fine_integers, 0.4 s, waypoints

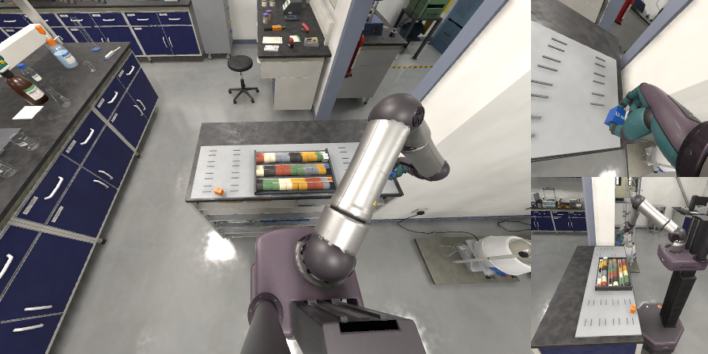R 423 -461 93, 1 0 -100, 91 -42 1, 16, tips 15 25 124, 14 69 125, 7 43 66, -10 41 58, -21 40 53. Base. Camera 10 149 798, 51 -2 -86, -4 -100 0
42267,-46139,9289,26400,16910,35,1566,1500,2536,12449,1437,6868,12516,658,4336,6559,-957,4057,5818,-2124,4014,5317,0,0,0

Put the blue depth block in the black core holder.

44341,-36902,10194,25121,18744,10,62,1834,5771,11257,2020,3868,11340,658,4440,6280,-1054,4191,5623,-2115,4096,5177,-3,-3,0
